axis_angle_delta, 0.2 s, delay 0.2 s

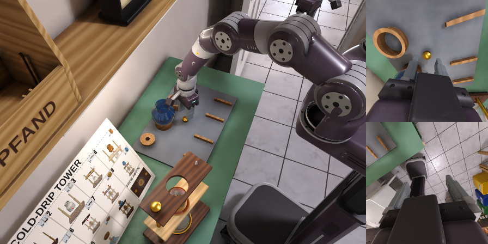R 336 -242 333, 0 0 -100, 0 -100 0, 94. L 521 187 65, -1 0 -100, -98 19 1, 44. Base. Camera 35 754 959, 41 -46 -79, -74 -67 1

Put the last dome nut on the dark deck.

right position: 0.0 0.0 0.0
left position: 0.1 0.0 -1.0; rotation: -0.24 -0.97 0.08 0.5
base: 0.0 0.0 0.0
